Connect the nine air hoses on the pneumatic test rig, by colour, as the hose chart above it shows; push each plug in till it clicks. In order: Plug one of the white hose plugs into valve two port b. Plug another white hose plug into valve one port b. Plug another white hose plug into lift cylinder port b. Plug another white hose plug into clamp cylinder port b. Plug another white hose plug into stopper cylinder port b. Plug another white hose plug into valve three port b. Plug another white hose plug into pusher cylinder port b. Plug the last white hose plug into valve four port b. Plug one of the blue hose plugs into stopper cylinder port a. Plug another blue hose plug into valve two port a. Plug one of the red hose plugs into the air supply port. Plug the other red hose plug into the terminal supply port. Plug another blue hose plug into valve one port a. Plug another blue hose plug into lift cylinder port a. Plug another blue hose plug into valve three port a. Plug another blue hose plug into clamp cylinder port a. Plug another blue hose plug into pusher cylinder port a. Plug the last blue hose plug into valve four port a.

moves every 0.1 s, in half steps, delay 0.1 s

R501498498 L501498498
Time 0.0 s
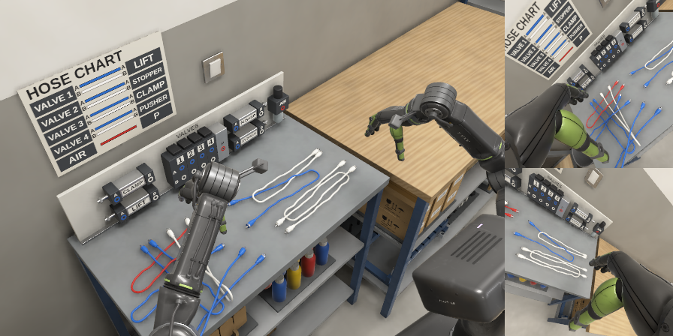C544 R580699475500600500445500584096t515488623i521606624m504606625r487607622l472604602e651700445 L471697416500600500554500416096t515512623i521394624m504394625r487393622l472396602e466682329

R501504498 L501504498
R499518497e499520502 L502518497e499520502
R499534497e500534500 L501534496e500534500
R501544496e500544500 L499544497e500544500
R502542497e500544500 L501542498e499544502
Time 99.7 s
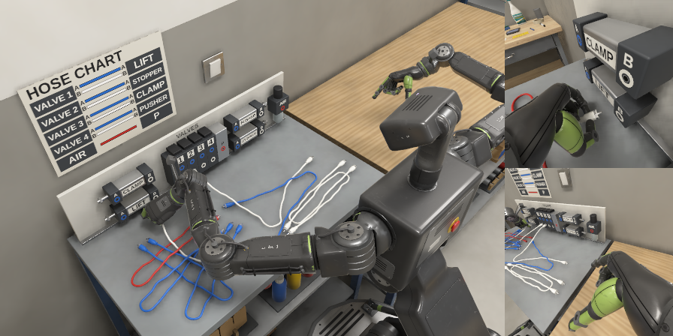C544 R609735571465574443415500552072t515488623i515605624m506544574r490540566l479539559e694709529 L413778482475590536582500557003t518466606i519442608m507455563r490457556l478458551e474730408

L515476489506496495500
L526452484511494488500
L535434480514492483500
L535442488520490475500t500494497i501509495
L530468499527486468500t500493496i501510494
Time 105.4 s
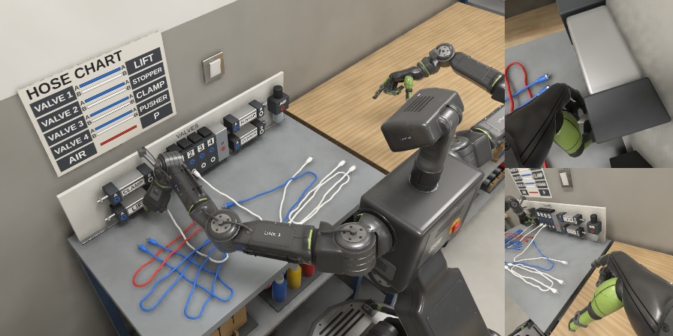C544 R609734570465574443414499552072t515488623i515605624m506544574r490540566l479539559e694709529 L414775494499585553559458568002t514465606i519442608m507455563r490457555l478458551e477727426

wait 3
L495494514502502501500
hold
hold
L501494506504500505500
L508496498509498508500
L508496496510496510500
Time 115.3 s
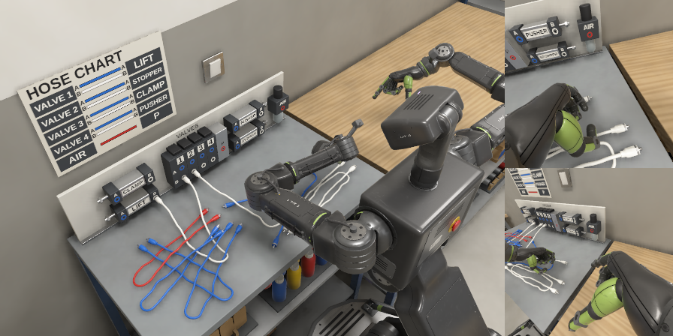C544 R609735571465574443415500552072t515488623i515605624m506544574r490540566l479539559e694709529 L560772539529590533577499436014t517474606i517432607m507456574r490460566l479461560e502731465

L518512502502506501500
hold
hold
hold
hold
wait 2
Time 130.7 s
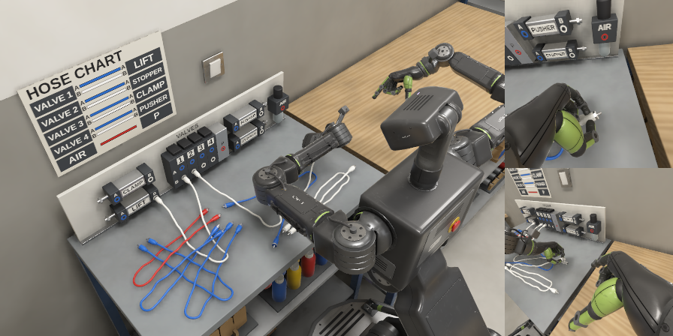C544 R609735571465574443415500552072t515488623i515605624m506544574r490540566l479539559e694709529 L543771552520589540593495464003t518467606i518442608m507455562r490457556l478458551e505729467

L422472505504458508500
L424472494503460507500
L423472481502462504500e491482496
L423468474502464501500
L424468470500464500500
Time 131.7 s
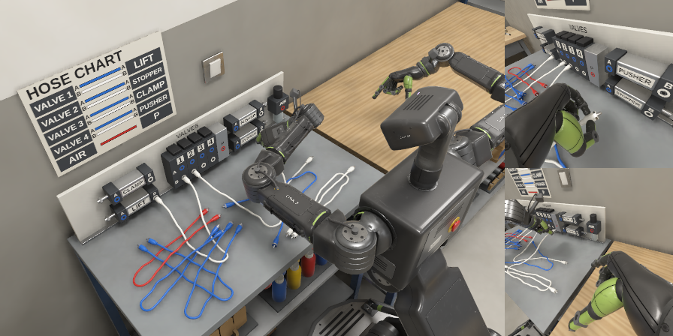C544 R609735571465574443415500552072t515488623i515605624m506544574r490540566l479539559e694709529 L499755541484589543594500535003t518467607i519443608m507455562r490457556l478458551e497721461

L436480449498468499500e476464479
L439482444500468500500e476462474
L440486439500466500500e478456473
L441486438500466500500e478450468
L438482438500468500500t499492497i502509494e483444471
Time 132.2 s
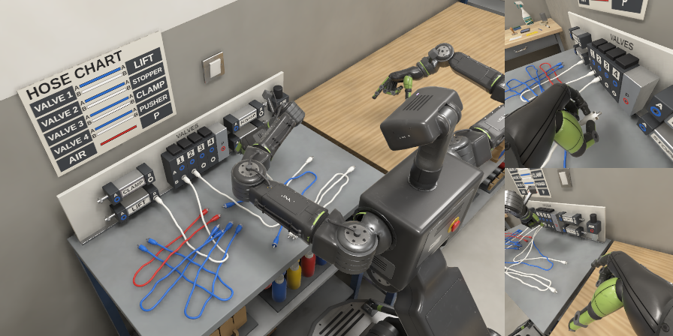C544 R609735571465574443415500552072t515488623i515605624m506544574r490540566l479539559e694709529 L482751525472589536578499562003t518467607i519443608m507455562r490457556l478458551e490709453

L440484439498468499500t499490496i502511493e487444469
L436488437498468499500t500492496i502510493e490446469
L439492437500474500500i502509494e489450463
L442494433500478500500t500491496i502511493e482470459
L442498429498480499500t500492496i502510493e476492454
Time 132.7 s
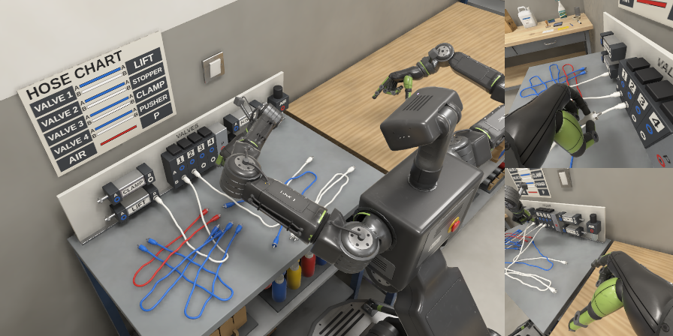C544 R609735571465574443415500552072t515488623i515605624m506544574r490540566l479539559e694709529 L465749508463589528559499581003t518467607i518443608m507455562r490457556l478458551e485697442

L442500429498482499500t500494497i502508494e473504450
L444502430500482500500e476504450
L444502430500484500500e479502449
L444500433500484500500e482500452
L442500433500484500500
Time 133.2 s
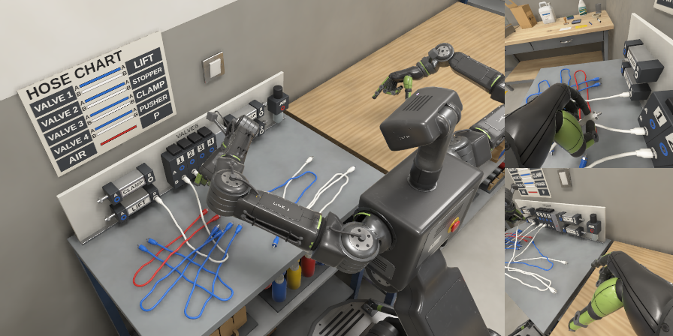C544 R609735571465574443415500552072t515488623i515605624m506544574r490540566l479539559e694709529 L450750489460589521545499589003t518467607i519442607m507455562r490457556l478458551e479697428

L437500440499488502500
L431502445497492501500
L426502452500496500500
L425500458503500499500
L429498466507506497500t500493497i502509495e494500462
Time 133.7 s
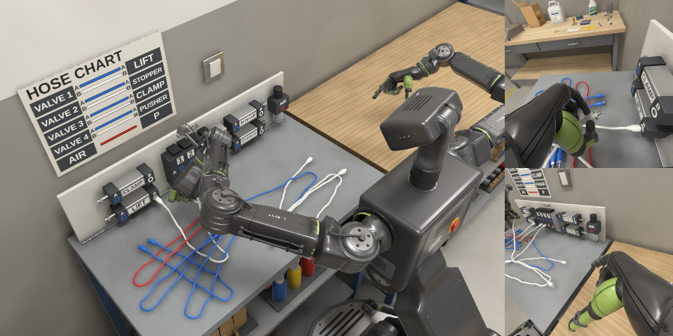C544 R609735571465574443415500552072t515488623i515605624m506544574r490540566l479539559e694709529 L431750475459589518539499592003t518467607i519442607m507455562r490457556l478458551e476700417

L440498481512514493500e496502461
L459498506525528485500t500491495i502511493e493514449
L478500529537540477500t500489495i501512492
L488504543540544474500t501487494i501514491
L489510548534540475500t501485492i500515489
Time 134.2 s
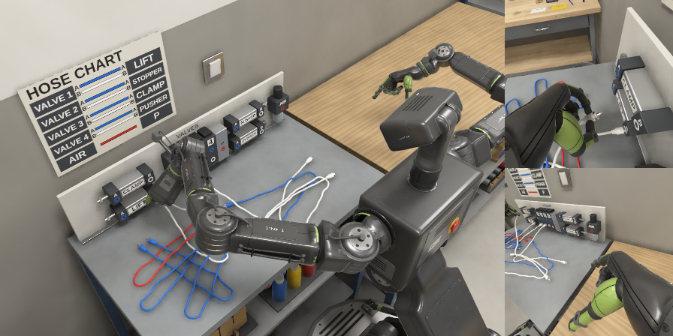C544 R609735571465574443415500552072t515488623i515605624m506544574r490540566l479539559e694709529 L421751480482586549560470574003t517467607i520443608m507455562r490457556l478458551e474703405

L487514544521526483500t502483491i502516488
L485516533510514492500
L490512522505506496500t501485492i503515490
L493506510t501487493i503513491
Lt500492496i502509494
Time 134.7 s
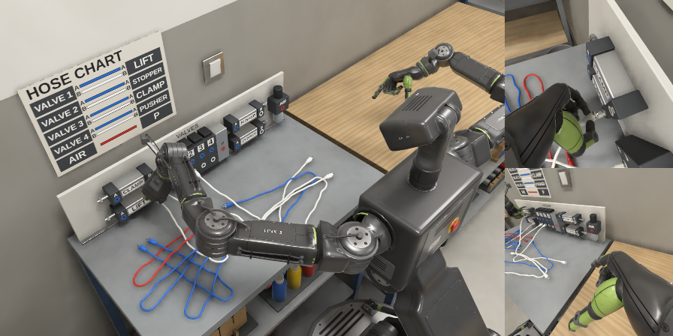C544 R609735571465574443415500552072t515488623i515605624m506544574r490540566l479539559e694709529 L418755488497581559566457562003t518467607i519443608m507455562r490457556l478458551e474707409

Lt500493497i501508495
hold
hold
hold
hold
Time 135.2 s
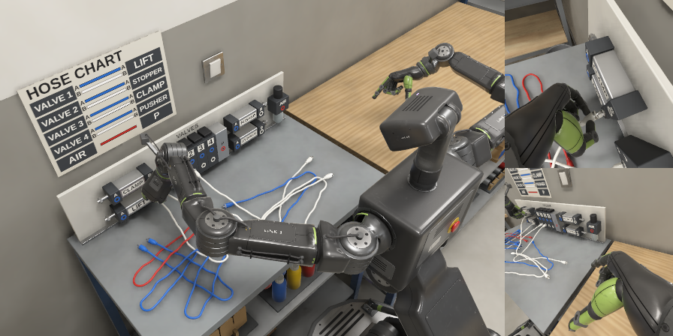C544 R609735571465574443415500552072t515488623i515605624m506544574r490540566l479539559e694709529 L418755488497581559566457562003t518467607i518443608m507455562r490457556l478458551e474707409

hold
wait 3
L498500503497508498500
L494502508492518494500
L492502509491520492500
L492500509493518493500
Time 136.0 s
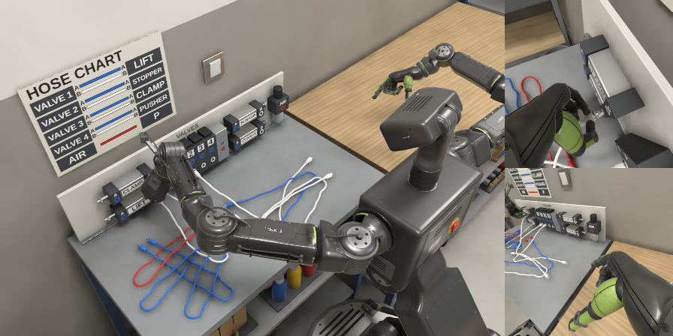C544 R609735571465574443415500552072t515488623i515605624m506544574r490540566l479539559e694709529 L418755490504583556570458558003t518467607i518443608m507455562r490457556l478458551e474707413

L494500505495510497500
L495500504
L496496502
L498494499500500500500
L498492499t500491495i502510494
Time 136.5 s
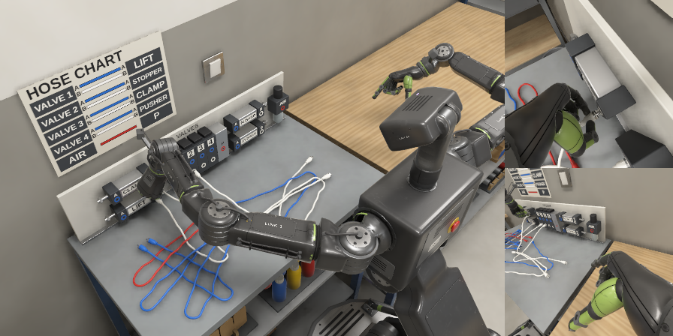C544 R609735571465574443415500552072t515488623i515605624m506544574r490540566l479539559e694709529 L416755491509584553572458555003t518467607i518443608m507455562r490457556l478458551e475707417

L497492498t500492496i502509495
L498490499
L498490499t500490495i502510494
L498492499t501488494i502512492
L498492499t501489494i502511493
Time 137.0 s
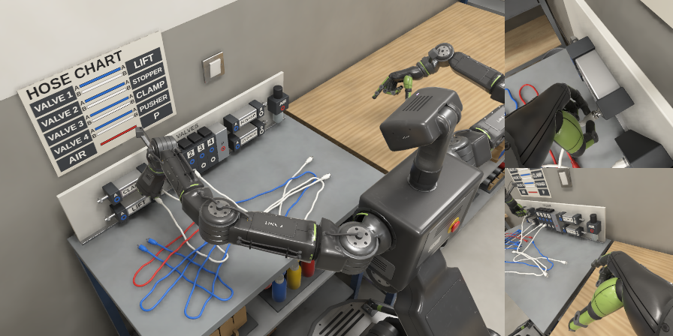C544 R609735571465574443415500552072t515488623i515605624m506544574r490540566l479539559e694709529 L416754491509584553572458555003t517467607i519442608m507455562r490457556l478458551e475707418

L498490499t500492496i501509494
L501486503t501491495i500511493
L500488500t502489494i502512492
L500490500t502487493i503514491
L499490502t502486492i502516489
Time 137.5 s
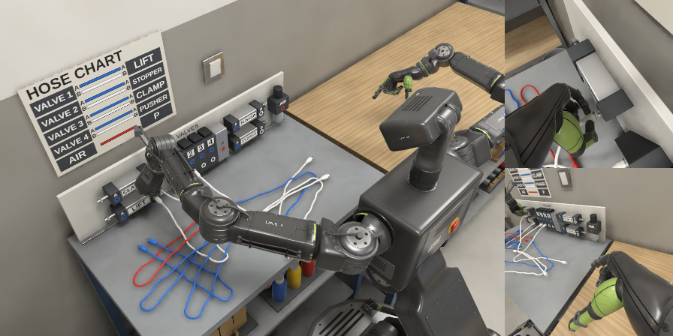C544 R609735571465574443415500552072t515488623i515605624m506544574r490540566l479539559e694709529 L415753491510585552572458555003t517466606i521442609m507455562r490457556l478458551e475706418

L497492501t502484491i502517487
Li504517488
hold
hold
hold
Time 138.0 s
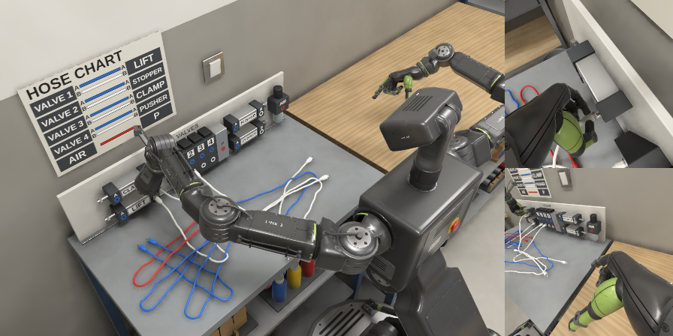C544 R609735571465574443415500552072t515488623i515605624m506544574r490540566l479539559e694709529 L415753491510585553572458555003t517466606i518442608m507455562r490457556l478458551e475706418

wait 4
L499496504502496501500
L497496508502494501500
L496492509500496500500
L495490511
L491490516
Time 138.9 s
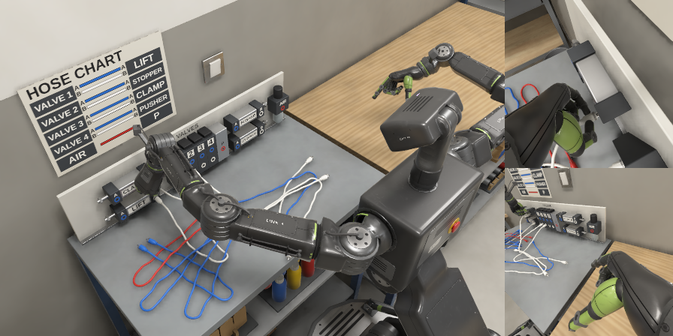C544 R609735571465574443414500552072t515488623i515605624m506544574r490540566l479539559e694709530 L414752492508585552570458558003t516466606i518442608m507455562r490457556l478458551e476706421

L489490516
L493494514
L495496511
hold
L499496509t506484491
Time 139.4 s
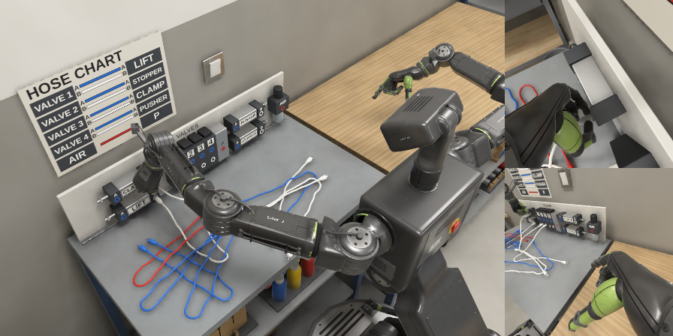C544 R609735571465574443414500552072t515488623i515605624m506544574r490540566l479539559e694709530 L413752493508585553570458558002t514466606i518442609m507455562r490457556l478458551e476707424

hold
hold
hold
hold
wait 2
L499496504504498505500e499492487
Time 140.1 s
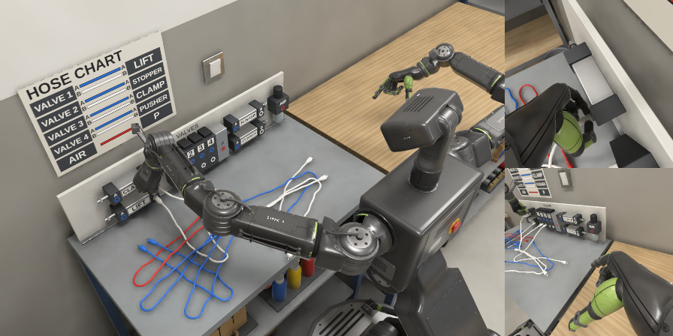C544 R609735571465574443415500552072t515488623i515605624m506544574r490540566l479539559e694709529 L413753494508585553570458558003t515466606i518442608m507455562r490457556l478458551e476707424

L503498499509496508500
L505500496512496508500
L506500495510496507500
L505500496507498505500
Lt504488494i503514490
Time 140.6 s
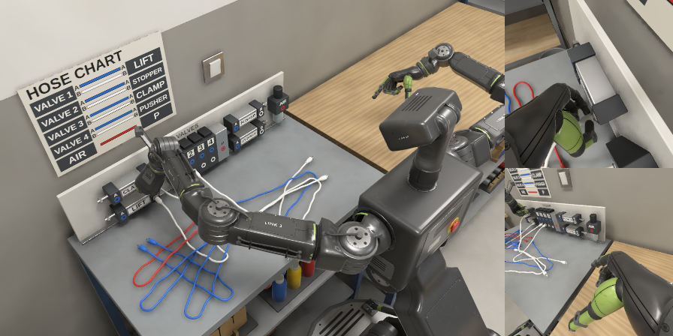C544 R609735571465574443415500552072t515488623i515605624m506544574r490540566l479539559e694709529 L414753494500581559570458557003t517466606i518442608m507455562r490457556l478458551e474706416

Lt504490496i502512492
Lt504489495i503513491
Lt504487494i503514490
Lt503492496i502510493
Lt503494497i502509494
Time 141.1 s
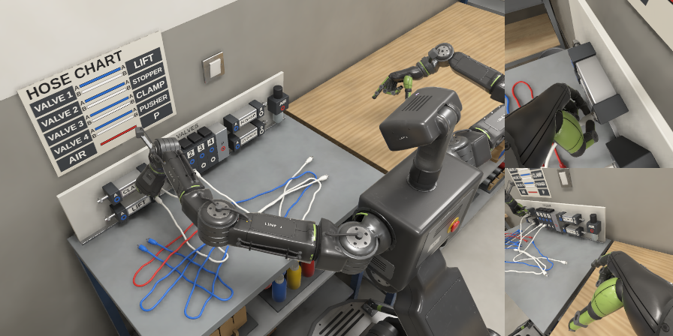C544 R609735571465574443415500552072t515488623i515605624m506544574r490540566l479539559e694709529 L414753493500581559571458557003t518466606i519442608m507455562r490457556l478458551e474706415

hold
hold
hold
hold
hold
hold
hold
hold
hold
hold
hold
hold
hold
hold
Lt501494497
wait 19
Lt500494498
hold
hold
hold
hold
hold
hold
hold
hold
hold
hold
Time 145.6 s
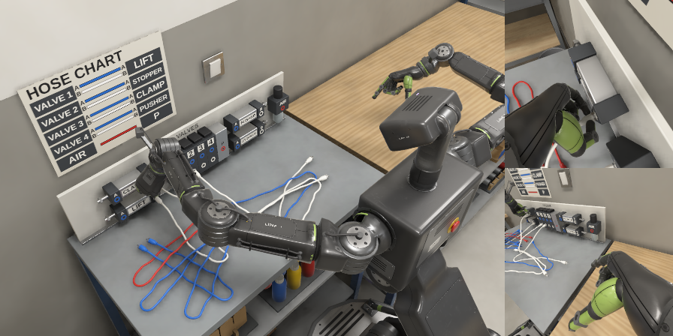C544 R609735571465574443415500552072t515488623i515605624m506544574r490540566l479539559e694709529 L414753493500581559570458557003t518467607i518442608m507455562r490457556l478458551e474706415

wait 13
Lt500494498
Lt500497499i501504497
Lt500501500i500499500
Lt500503500i500498500
L499498497t500505500i499496500
Lt500507500i499490499m500501503r500502502l500501502
Lm500501506r500501504l500501503
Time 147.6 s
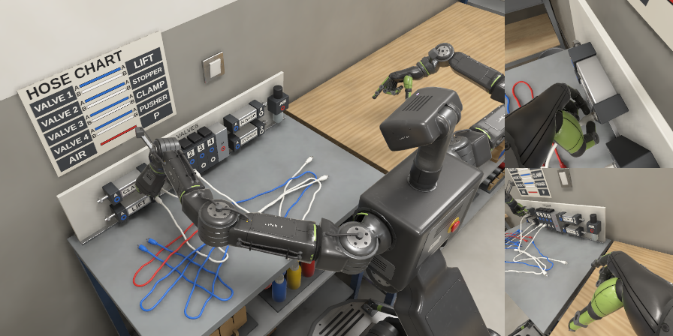C544 R609735571465574443415500552072t515488623i515605624m506544574r490540566l479539559e694709529 L414753493500581559571458557009t518471607i518439608m507455562r490457556l478458551e474706416

Lt499502500i499495500r500502507l501502506
Lm500500506r500501506l500501504
Lm500500506r500501503
Lm500500506r500500502l500500502
L501494496r500500502
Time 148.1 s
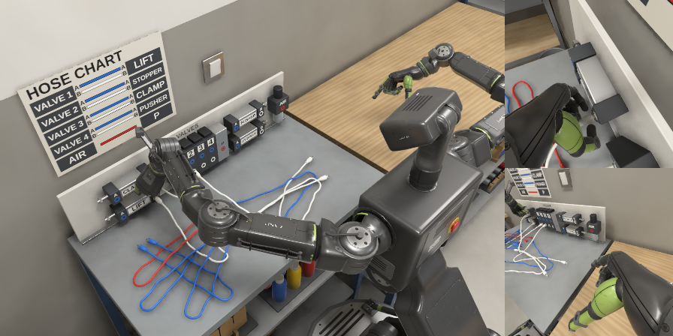C544 R609735571465574443415500552072t515488623i515605624m506544574r490540566l479539559e694709529 L414753493500581559571458557015t517474607i517432608m507456572r490459563l478460556e474706416

L503490492
L510478482r500500502l500500501
L515466471500502500500
L524452461501510503500l501500501
L535442456501520506500
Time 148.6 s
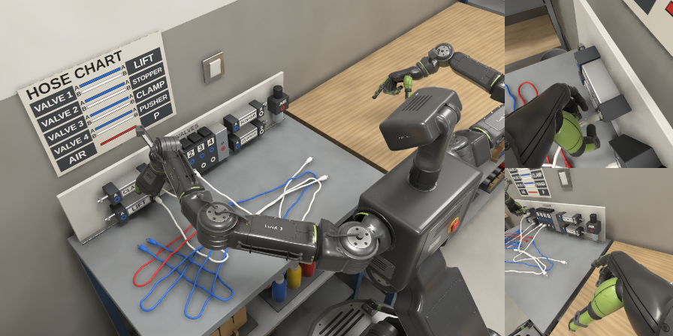C544 R609735571465574443415500552072t515488623i515605624m506544574r490540566l479539559e694709529 L416747489501581559571458556015t517474607i517432608m507456574r490459565l478460558e474704408

L548448448500534510500e505486411
L560466444503550514500l500501501e510500393
L572484438505562518500
L577496434506568519500
L580502433509572518500
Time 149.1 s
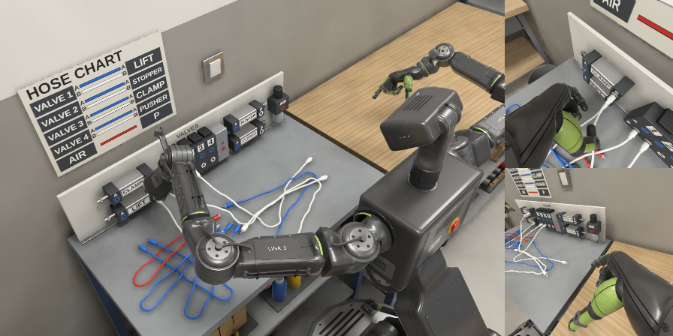C544 R609735571465574443415500552072t515488623i515605624m506544574r490540566l479539559e694709529 L433738475515580558593469520015t517474607i517432608m507456574r490459566l479461559e478706378

L581500434510574517500
L582498433514574515500
L581498434515572513500
L581500434516572511500
L581502434520574509500
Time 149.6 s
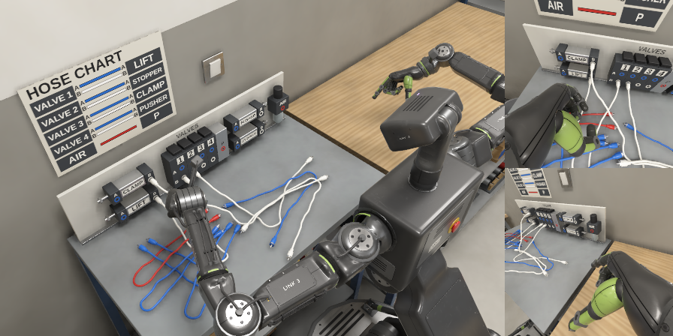C544 R609735571465574443415500552072t515488623i515605624m506544574r490540566l479539559e694709529 L456738457539579548587485454015t517474607i517432608m507456574r490459566l479461560e492716353

L572504440520568506500
L565504448518560502500e533520469
L550506459513548502500e521518483
L529504476510530500500
L512500489506516499500
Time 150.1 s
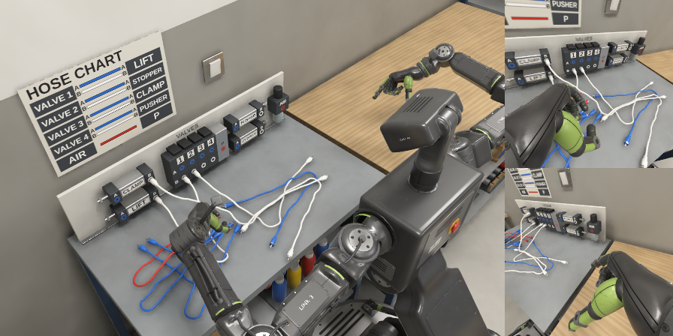C544 R609734571465574443415500552072t515488623i515605624m506544574r490540566l479539559e694709529 L474739443557575534552500414015t517474607i517432608m507456574r490459566l479461560e501720345

L503502495
hold
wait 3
L499500502
hold
L499502502
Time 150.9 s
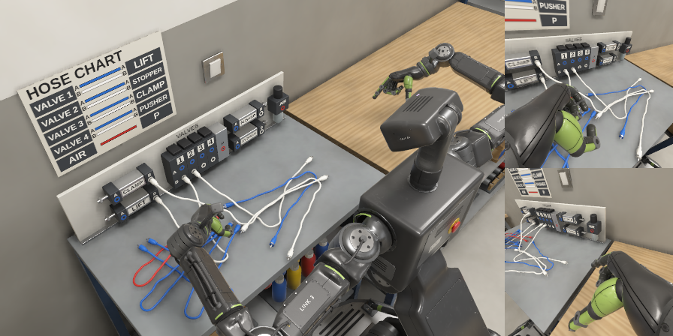C544 R609735571465574443415500552072t515488623i515605624m506544574r490540566l479539559e694709529 L475740442559574532548501412015t517474607i517432608m507456574r490459566l479461560e501720345

hold
hold
L500498500
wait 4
B500502500
B500511500
B500525500
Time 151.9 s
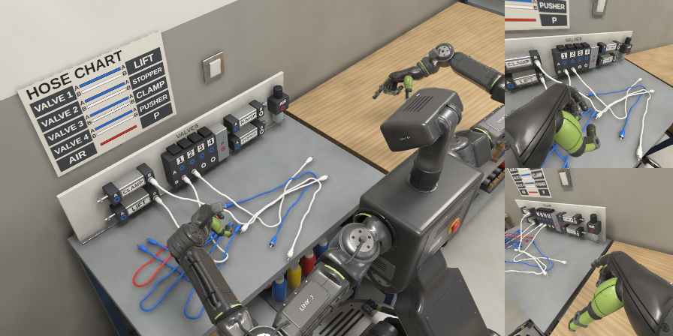C544 R609735571465574443415500552072t515488623i515605624m506544574r490540566l479539559e693709528 L475740442559574532548501412015t517474607i517432608m507456574r490459566l479461560e499720344

B500538500
B499548500
B499553500
B499554500
B500551500
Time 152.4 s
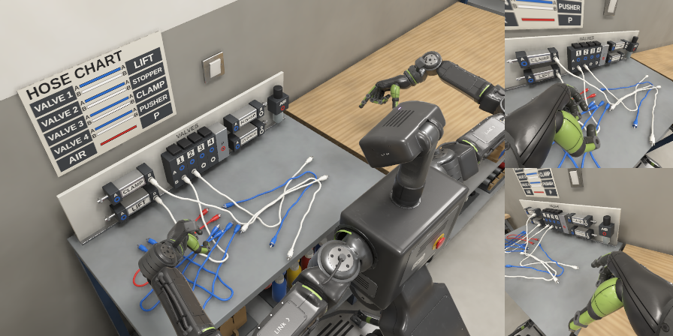C544 R591734553465574443414500552072t515488623i515605624m506544574r490540566l479539559e674709510 L457740424559574533548501412015t517474607i517432608m507456574r490459566l479461560e481720326

B500543500
B500532500
B500517499
hold
hold
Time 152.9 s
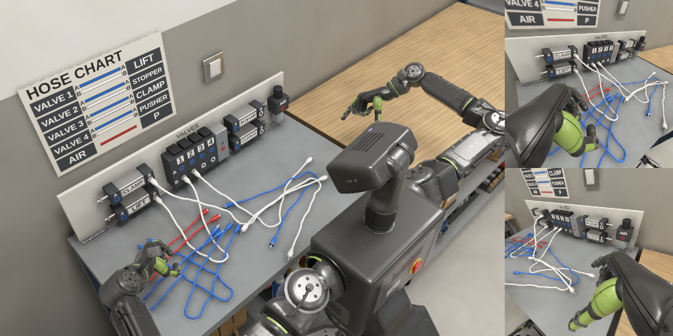C544 R578734541465575443415500552072t515488623i515605624m506544574r490540566l479539559e664709500 L444740412559574533548501412015t517474607i517432608m507456574r490459566l479461560e470720316

hold
hold
hold
hold
hold
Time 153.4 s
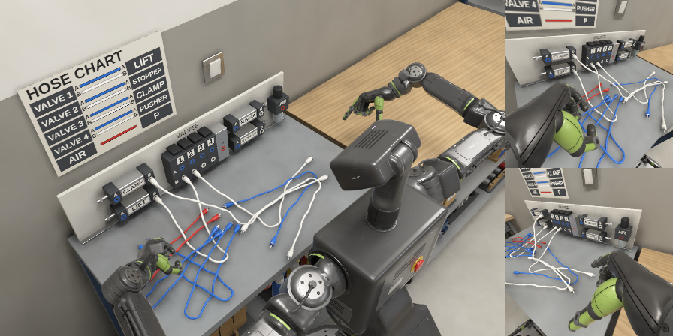C544 R579735542465574443415500552072t515488623i515605624m506544574r490540566l479539559e664709501 L445740413559574532548501412015t517474607i517432608m507456574r490459566l479461560e471720316

hold
hold
hold
hold
hold
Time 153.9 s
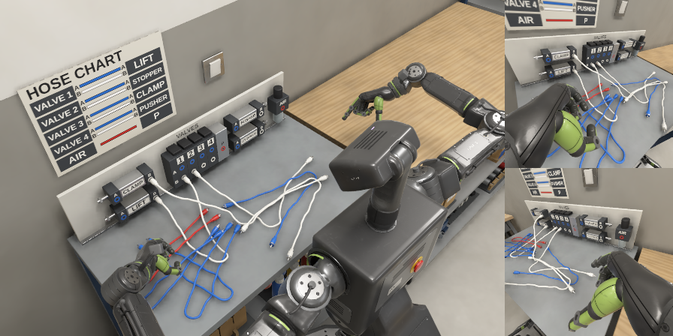C544 R579735542465574443415500552072t515488623i515605624m506544574r490540566l479539559e664709500 L445740413559574532548501412015t517474607i517432608m507456574r490459566l479461560e471720316

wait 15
R494500491500494500500
R487502477501486498500t500505502i500490502
R473508455503472499500t500512501i500483498
R459512436504458501500t500511501i500484497
R448518421506444499500t500511499i500487489
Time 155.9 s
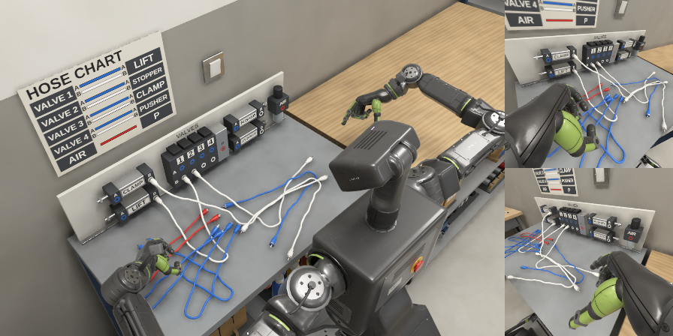C544 R576736534475575439407499538057t515496625i515591624m506544574r490540566l479539559e662712504 L445740413559574532548501412015t517474607i517432608m507456574r490459566l479461560e471720316

R444522416506434499500t500510494i501488484
R441526420506430499500t500512488i501489487
R440528425507426500500t500512484i501490493
R439528429506424502500t501511487i501490499
R439530437506424502500t501512493i501495500e377550559
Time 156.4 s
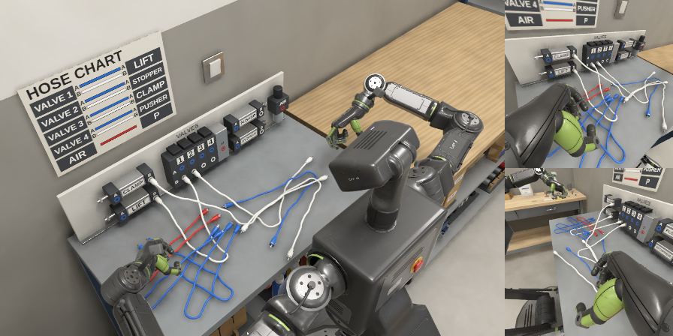C544 R562743513515579441403499474030t516514611i516573608m506544574r490540566l479539559e639726521 L445740413559574532548501412015t517474607i517432608m507456574r490459566l479461560e471720316

R443530452507426505500t501510497i500496500e371540547
R448532467507424505500t500501499i501497499e367534535
R454532483504424505500t500502499i501491497m500500498r500500498l500500499e369528522
R457532495504424505500t500499500i500499500m501500500r500500499l500500501e379502514
R462534506504424508500t501503500m500500501r500499500e394470510
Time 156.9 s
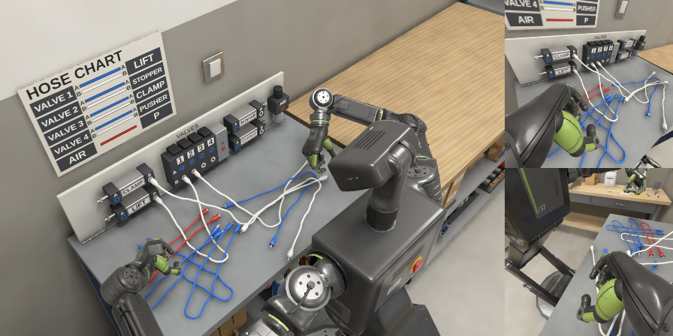C544 R548752504546583468445499416016t517523606i518564606m506543573r490540565l479539559e604733529 L445740413559574532548501412015t517474607i517432608m507456574r490459566l479461560e471720316

R467534516504426508500i500501501m500500501r500500501l500500501e405450505
R472532530503430507500t501503500i500502500e415428500
R478530543500436507500t500502500i500501500e426414495
R483530556500436507500e425412485 Le500504500
R484536566500430507500e420428475
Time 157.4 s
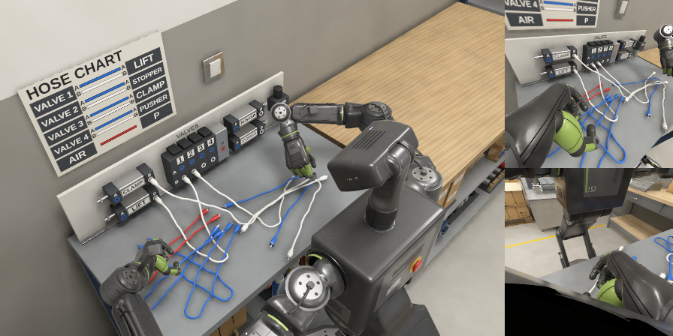C544 R540762513551586503508499400014t517526606i517567607m506543574r490540566l478539560e581714528 L445740413559574532548501412015t517474607i517432608m507456574r490459566l479461560e471721316

R486536577499426509500e425446471
R489538587499428509500e440472474
R492534589498434506500e456494479
R496532584497442505500
R498526567498456503500
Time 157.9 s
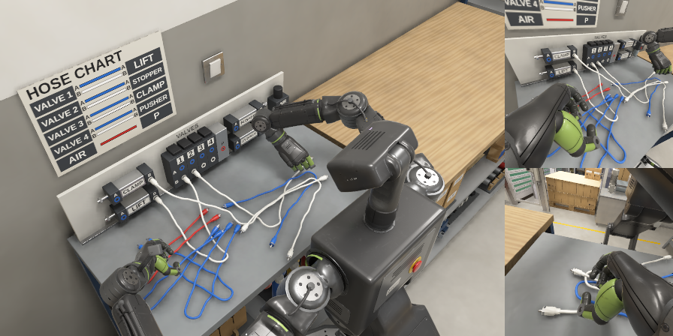C544 R535771537535589530566499425014t517526606i517567607m506543574r490540566l478539560e566708522 L445740413559574532548501412015t517474607i517432608m507456574r490459566l479461560e471721316

R499518543501470503500
R502510521501484503500
R504504505
hold
hold
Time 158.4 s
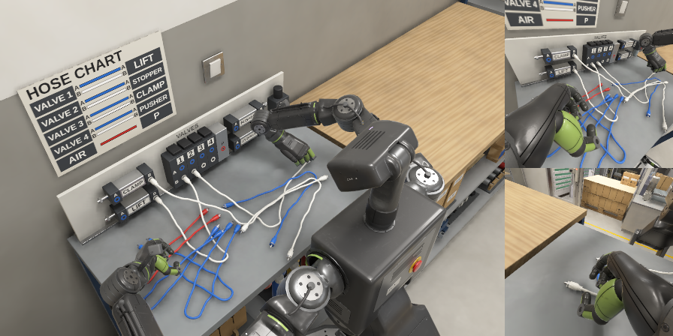C544 R534775545527590535579500439014t517526606i517567607m506543574r490540566l478539560e566709522 L445740413559574532548501412015t517474607i517432608m507456574r490459566l479461560e471721316

hold
hold
R503502502
R505502503
hold
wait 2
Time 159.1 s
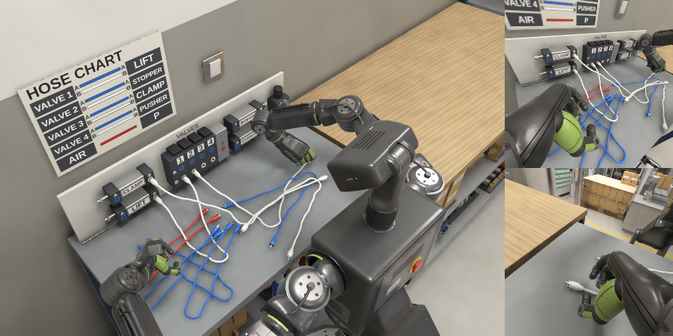C544 R534775546527590535579500439014t517526606i517567607m506543574r490540566l478539560e566709522 L445740413559574532548501412015t517474607i517432608m507456574r490459566l479461560e471721316

R509506501
R517516507500502500500
R526528515500504500500
R531536519500506500500
R523534513
R513530506500502500500
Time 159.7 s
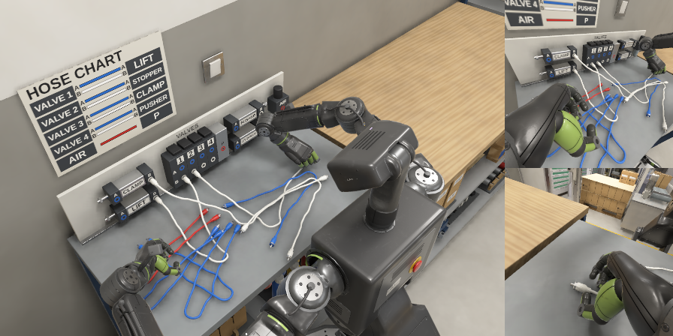C544 R540782549528590534577500436014t517526606i517567607m506543574r490540566l478539560e569714523 L445740413559574532548501412015t517474607i517432608m507456574r490459566l479461560e471721316

R504518501
R503510499
R503504499
hold
hold
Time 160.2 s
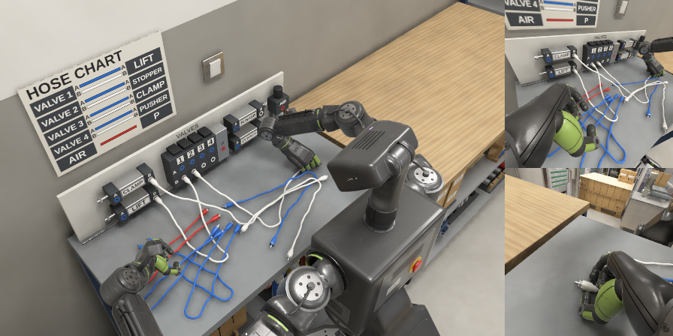C544 R540786549529590534577500436014t517526606i517567607m506543574r490540566l478539560e568716523 L445740413559574532548501412015t517474607i517432608m507456574r490459566l479461560e471721316

Rt500505500i500495500
hold
hold
Ri500495500
Ri500495500
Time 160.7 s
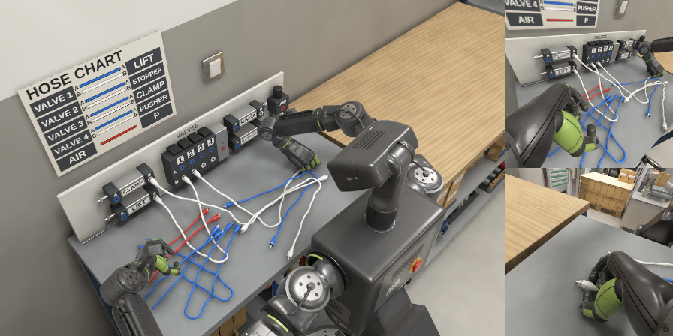C544 R540786549529590534577500436007t517531606i518562608m506543574r490540566l478539560e568716523 L445740413559574532548501412015t517474607i517432608m507456574r490459566l479461560e471721316

Rt500502500
Rt500503500i501495500
Rt501502499i501497499
Rt501509495i502490495m500500498r500500498l501500498
Rt502516491i503484490m500500497r500500497l501500497
